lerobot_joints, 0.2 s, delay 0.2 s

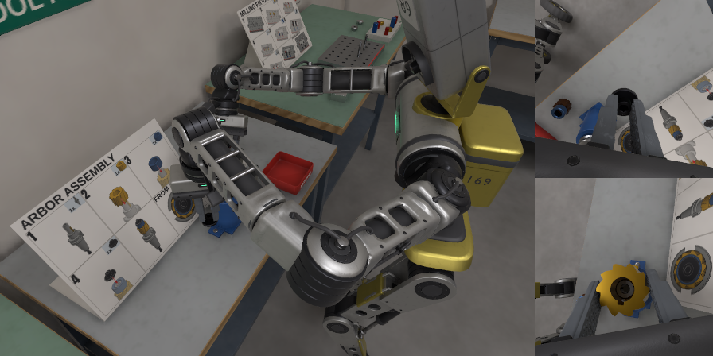R joints 77 6 -59 68 -94 87 -37, 509 78 1022, -4 53 -85, 100 8 0, 49. L joints 114 54 -98 92 -76 100 152, 460 290 1078, 0 0 -100, 92 39 0, 15. Torso joints 404. Base. Camera 241 727 1642, 16 -70 -70, -97 -23 1
{"right_j1.pos": 77.0, "right_j2.pos": 6.4, "right_j3.pos": -58.5, "right_j4.pos": 68.3, "right_j5.pos": -94.4, "right_j6.pos": 86.9, "right_j7.pos": -37.5, "right_grip.pos": 44, "left_j1.pos": 113.6, "left_j2.pos": 54.1, "left_j3.pos": -98.3, "left_j4.pos": 92.3, "left_j5.pos": -75.8, "left_j6.pos": 99.9, "left_j7.pos": 151.6, "left_grip.pos": 14, "t1.pos": 404.0, "forward.pos": 0.0, "left.pos": 0.0, "turn_left.pos": 0.0}

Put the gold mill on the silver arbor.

{"right_j1.pos": 76.0, "right_j2.pos": 6.7, "right_j3.pos": -59.0, "right_j4.pos": 68.6, "right_j5.pos": -94.8, "right_j6.pos": 85.9, "right_j7.pos": -37.9, "right_grip.pos": 31, "left_j1.pos": 113.6, "left_j2.pos": 54.1, "left_j3.pos": -98.3, "left_j4.pos": 92.4, "left_j5.pos": -75.8, "left_j6.pos": 99.9, "left_j7.pos": 151.6, "left_grip.pos": 0, "t1.pos": 404.2, "forward.pos": 0.0, "left.pos": 0.0, "turn_left.pos": 0.0}
